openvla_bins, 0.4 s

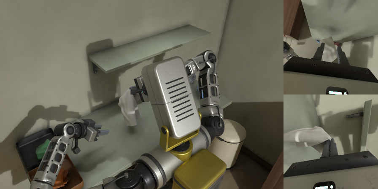R -43 -26 1098, -58 1 82, -33 -92 -22, 2. L -179 159 1051, 55 9 83, -74 -40 54, 40. Base. Camera 917, 0 -80 -60

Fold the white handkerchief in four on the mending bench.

131 123 123 128 90 101 0 128 128 128 128 128 128 93 128 128 128
